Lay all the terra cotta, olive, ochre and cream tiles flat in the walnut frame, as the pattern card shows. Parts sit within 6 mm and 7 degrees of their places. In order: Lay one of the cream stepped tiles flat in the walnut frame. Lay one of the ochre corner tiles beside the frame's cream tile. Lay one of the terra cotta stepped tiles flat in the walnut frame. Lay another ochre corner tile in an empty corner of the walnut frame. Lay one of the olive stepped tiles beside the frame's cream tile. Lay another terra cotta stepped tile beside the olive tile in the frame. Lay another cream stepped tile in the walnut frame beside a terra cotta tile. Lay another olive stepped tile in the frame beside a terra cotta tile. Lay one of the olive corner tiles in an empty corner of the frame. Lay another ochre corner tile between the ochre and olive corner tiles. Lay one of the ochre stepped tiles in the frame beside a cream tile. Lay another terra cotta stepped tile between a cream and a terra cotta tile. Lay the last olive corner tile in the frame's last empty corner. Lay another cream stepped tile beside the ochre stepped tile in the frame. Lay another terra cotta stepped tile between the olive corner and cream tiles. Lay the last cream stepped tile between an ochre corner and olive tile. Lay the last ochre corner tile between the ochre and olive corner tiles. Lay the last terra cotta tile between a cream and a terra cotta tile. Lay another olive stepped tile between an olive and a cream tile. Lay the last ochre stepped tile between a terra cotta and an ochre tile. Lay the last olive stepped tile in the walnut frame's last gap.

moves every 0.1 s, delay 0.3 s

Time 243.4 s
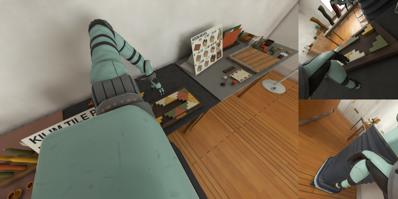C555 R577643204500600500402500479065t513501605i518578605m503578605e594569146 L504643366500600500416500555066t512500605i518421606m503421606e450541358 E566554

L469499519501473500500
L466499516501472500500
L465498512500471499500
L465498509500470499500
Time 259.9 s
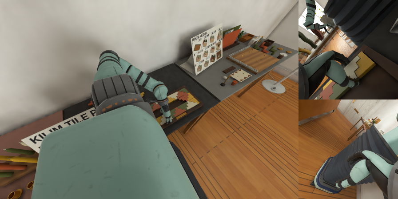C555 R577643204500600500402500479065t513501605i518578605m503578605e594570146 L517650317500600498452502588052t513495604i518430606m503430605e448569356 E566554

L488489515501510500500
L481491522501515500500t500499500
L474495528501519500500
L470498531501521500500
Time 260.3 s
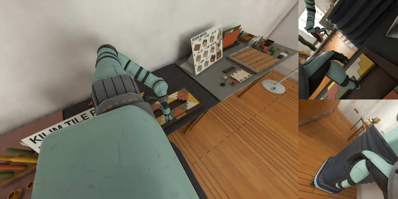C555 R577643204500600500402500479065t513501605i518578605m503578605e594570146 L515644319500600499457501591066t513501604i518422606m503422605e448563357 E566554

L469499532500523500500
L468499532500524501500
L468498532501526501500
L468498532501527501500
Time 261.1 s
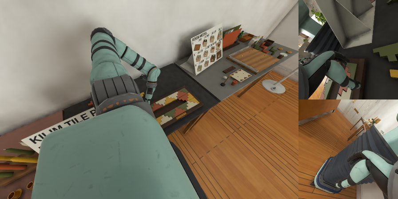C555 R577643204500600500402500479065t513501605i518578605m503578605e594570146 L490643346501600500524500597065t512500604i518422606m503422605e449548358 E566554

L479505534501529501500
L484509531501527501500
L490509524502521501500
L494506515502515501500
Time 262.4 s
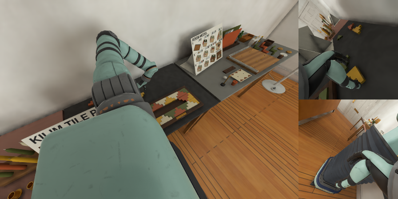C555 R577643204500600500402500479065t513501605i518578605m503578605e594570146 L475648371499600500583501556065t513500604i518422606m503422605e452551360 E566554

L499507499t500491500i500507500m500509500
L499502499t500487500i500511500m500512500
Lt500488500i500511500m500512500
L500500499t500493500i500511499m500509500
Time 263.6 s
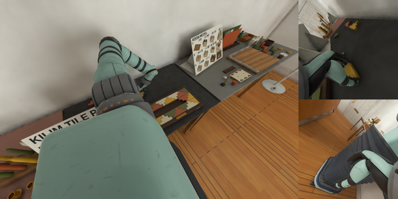C555 R577643204500600500402500479065t513501605i518578605m503578605e594570146 L475653371501600500583499555047t513490604i518431605m504431605e453556359 E566554

L513483467500468500500
L518493456499464500500
L520497451499462500500
L520498451499462500500
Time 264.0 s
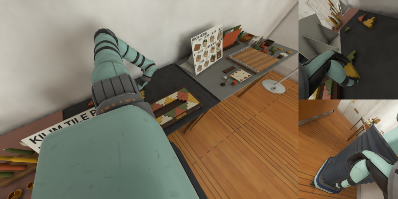C555 R577643204500600500402500479065t513501605i518578605m503578605e594570146 L477644366501600501565499576047t513490605i518431605m503431605e451548359 E566554

L520499451499462499500
L521499451499463499500
L521501456500465499500
L520504462500469499500
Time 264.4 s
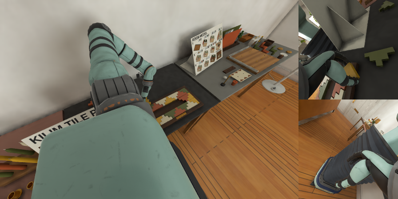C555 R577643204500600500402500479065t513501605i518578605m503578605e594570146 L486643346499600501515499599047t513490605i518431605m503431605e448543358 E566554

L516503471499477499500
L512501480499484498500
L506500489500491498500
L501499496500497499500
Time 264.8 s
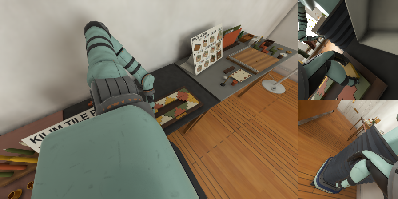C555 R577643204500600500402500479065t513501605i518578605m503578605e594570146 L495644328498600501464499593047t513490605i518431605m503431605e446543357 E566554

hold
L500498499
hold
L500499499500501499500
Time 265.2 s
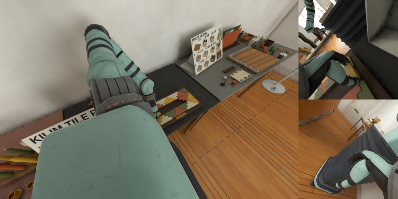C555 R577643204500600500402500479065t513501605i518578605m503578605e594570146 L498645323500600500450500587047t513490605i518431605m503431605e445544357 E566554

L499501499502502496500
L499503499503502493500
L499503498502502494500
L499503498
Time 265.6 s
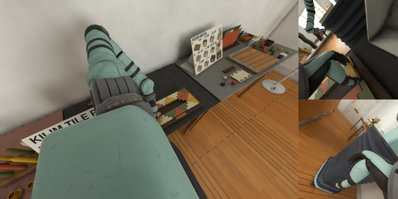C555 R577643204500600500402500479065t513501605i518578605m503578605e594570146 L498645323501600500451500587047t513490605i518431605m503431605e445544357 E566554

L499503499e496508498
L500503500
L500501499
L500500498t502474494i499516497m500510498
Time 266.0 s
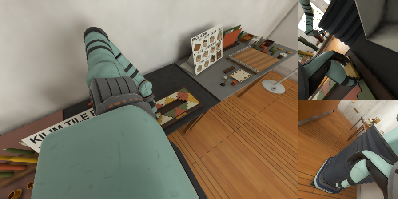C555 R577643204500600500402500479065t513501605i518578605m503578605e594570146 L499647322508600503453501588047t513490605i518431605m503431605e444546356 E566554

Lt500491500i500506500m500504500
L499499499t500501500i500499500m500499500
Lt500501500i500498500
L499497499t500501500i500498500m500498500
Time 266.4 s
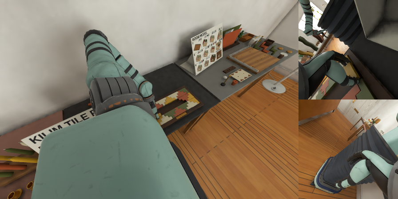C555 R577643204500600500402500479065t513501605i518578605m503578605e594569146 L499648322508600503453501588047t513491605i518431605m503431605e443548355 E566554

L500491499t500501500i500498500m500498500
L500486499t500506500i500495500m500494500
L501486503500500501500t500508500i500492500m500491500
L504486507499499503500t500506500i499494500m500494500
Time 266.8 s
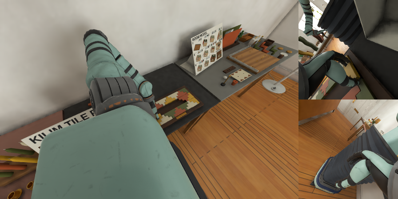C555 R577643204500600500402500479065t513501605i518578605m503578605e594569146 L499647322508600503453501588052t513493605i518429605m503429605e443548355 E566554

L507483512499499504500
L510479518499499503500
L511477523498498503500
L511476526498496503500t500499500
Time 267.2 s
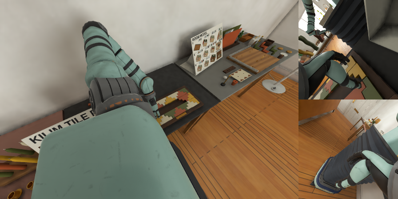C555 R577643204500600500402500479065t513501605i518578605m503578605e594569146 L500641325505600502452500588066t513500605i518422606m503421605e445542356 E566554

L510476529499496502500
L509477530500495501500
L507479532501494500500
L504480534501493499500
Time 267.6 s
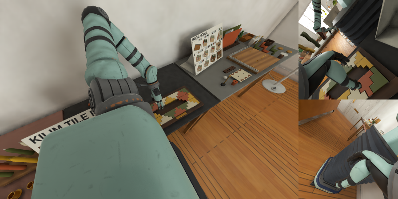C555 R577643204500600500402500479065t513501605i518578605m503578605e594569146 L505632335500600500449500586066t513500605i518421606m503421605e450532356 E566554

L499483535500492499500
L494486535500492500500
L488488534500491500500
L483490533501490500500
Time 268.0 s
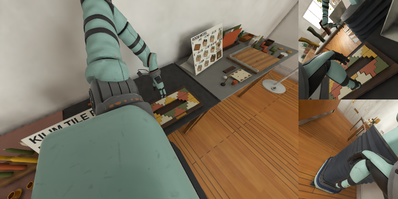C555 R577643204500600500402500479065t513501605i518578605m503578605e594569146 L507623350500600500441500581065t513499605i518421606m503421605e457521355 E566554

L477493530501489500500
L472495526501489500500
L468497521500488500500
L466500518500486500500
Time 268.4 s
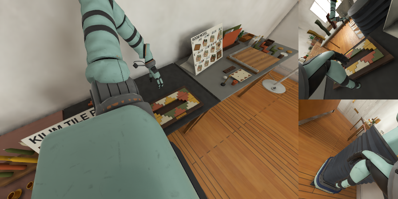C555 R577643204500600500402500479065t513501605i518578605m503578605e594569146 L502619365500600500430500571065t513499605i518421606m503421605e458517353 E566554

L464502514501486501500
L462503511501485501500
L462504508500484500500
L462506505500483500500
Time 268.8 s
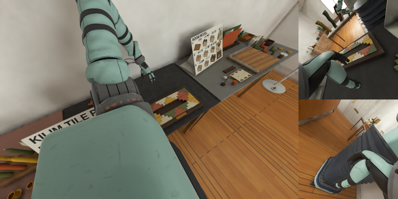C555 R577643204500600500402500479065t513501605i518578605m503578605e594569146 L488619375501600500417501556065t513499605i518421606m503421605e457515352 E566554

L462508503500483501500
L462509502500482501500
L462509500501480500500
L462509498501480500500
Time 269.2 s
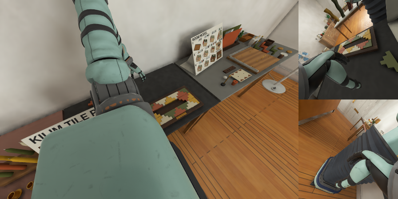C555 R577643204500600500402500479065t513501605i518578605m503578605e594569146 L471622378500600500406500534065t513499605i517421606m503421605e455516352 E566554

L463510497500479500500
L463511496500478501500
L463512495501477501500
L463512494501477500500
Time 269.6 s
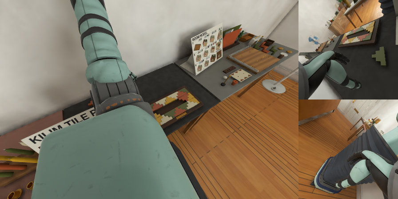C555 R577643204500600500402500479065t513501605i518578605m503578605e594569146 L455626379500600500400500504065t513499605i517421606m503421605e452520353 E566554

L463511493501476500500
L464511492500475500500
L464512491500474500500
L464512490501473501500
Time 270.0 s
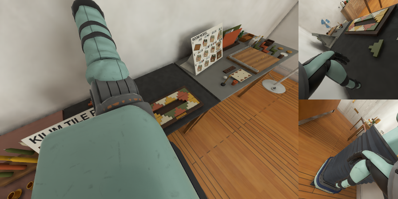C555 R577643204500600500402500479065t513501605i518578605m503578605e594569146 L438632377501600500405500469065t513499605i517421606m503421605e448526354 E566554

L465511490501472501500
L465510489500471500500
L465509488500470500500
L465508487500469500500
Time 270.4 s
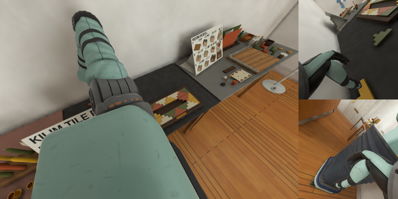C555 R577643204500600500402500479065t513501605i518578605m503578605e594569146 L422638373500600500424500434065t513499605i517421606m503421605e443534353 E566554

L465504486500468501500
L465500486500467501500
L465500485501466500500
L466503485501466500500
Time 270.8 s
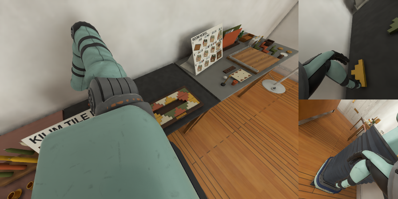C555 R577643204500600500402500479065t513501605i518578605m503578605e594569146 L407642368501600499462500408065t513499605i517421606m503421605e438540352 E566554

L469506486500468500500
L474508487500471500500
L481507490500478500500
L488505493500485500500
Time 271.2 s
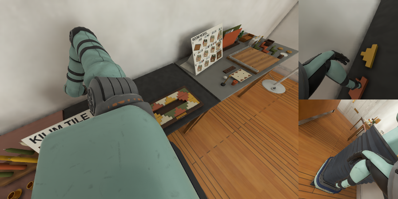C555 R577643204500600500402500479065t513501605i518578605m503578605e594569146 L391644362500600500511500401065t513499605i517421606m503421605e435544351 E566554

L495502497500492501500
L499500499500497501500
hold
hold
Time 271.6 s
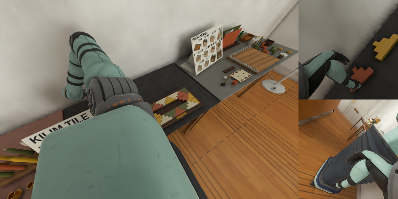C555 R577643204500600500402501479065t513501605i518578605m503578605e594569146 L383647358501600500540500408065t513499605i517421606m503421605e433547350 E566554

hold
hold
L501498499
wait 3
L501508499
L502517499499501500500
L501517499
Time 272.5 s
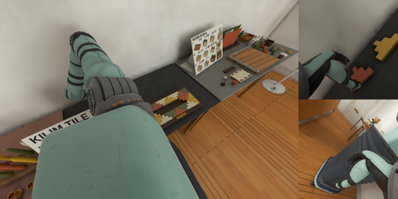C555 R577643204500600500402500479065t513501605i518578605m503578605e594569146 L383647358500600500541500409065t513499605i517421606m503421605e433547350 E566554

L500512499t500499500i500502500m500503500
L500506499t500493500i500507500m500508500
L500502499t500489500i500511500m500512500
L501500499t500490500i500511500m500512500
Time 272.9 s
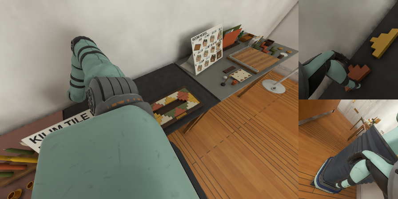C555 R577643204500600500402500479065t513501605i518578605m503578605e594569146 L384653358500600499540499408065t513499605i517421606m503421605e432551349 E566554

L501500499t500490500i500511500m500512500
L500499499t500496500i500502500m500501500
L500497499t501482498i500508499m500504498
L500493499t502470494i500516497m501508497
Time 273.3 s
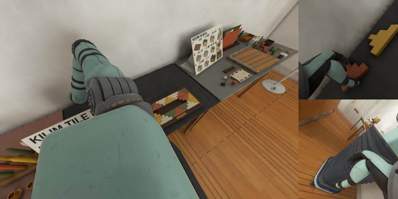C555 R577643204500600500402501479065t513501605i518578605m503578605e594569146 L384655358500600499540499408050t513493605i517430606m503430606e431553349 E566554

L500488500500501500500t502467492i500519496m501511497
L503484501500506500500t502466491i499522495m501514497
L508481503501512499500
L514476506501520499500
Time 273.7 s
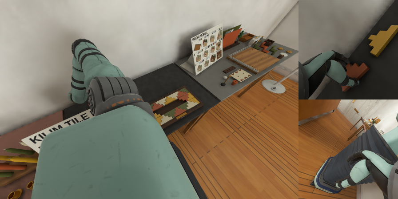C555 R577643204500600500402501479065t513501605i518578605m503578605e594569146 L384654358500600499540499408048t513491605i518431606m503431605e432552349 E566554

L521473510500527500500m500514497
L533482514500533500500
L544493519500536500500
L549498520500536499500
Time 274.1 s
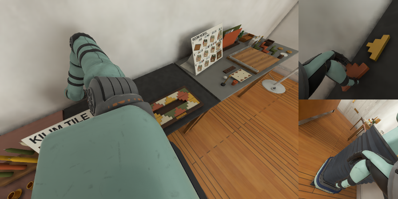C555 R577643204500600500402501479065t513501605i518578605m503578605e594569146 L387647360500600500523500403047t513491605i517432605m504431605e433547350 E566554

L550498519500536499500
L551498517500536499500
L552498514500535499500
L552498511500534500500
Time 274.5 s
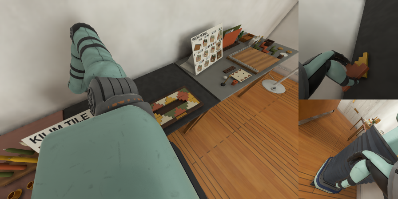C555 R577643204500600500402501479065t513501605i518578605m503578605e594569146 L404643368499600500472500404047t513491605i517432605m503431605e437541352 E566554

L553498509500533500500
L553498505500532499500
L554498501499532499500
L553497497499531500500
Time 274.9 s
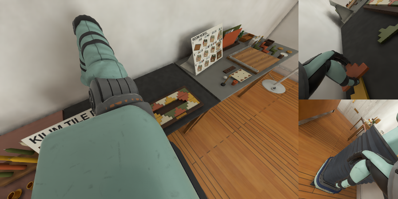C555 R577643204500600500402500479065t513501605i518578605m503578605e594569146 L427643374499600500428500431047t513491605i517432605m503432605e442536354 E566554

L553497493500531500500
L552498488500530499500
L551498484500529499500
L549498479500528500500
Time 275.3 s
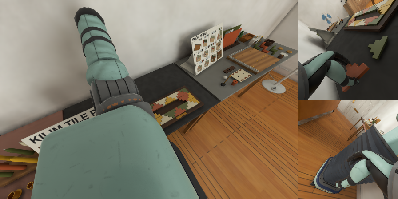C555 R577643204500600500402500479065t513501605i518578605m503578605e594569146 L450643376499600500404499472047t513491605i517432605m503432605e446531354 E566554

L547498474500528500500
L545497470499527499500
L542497466499526499500
L539498463500525500500
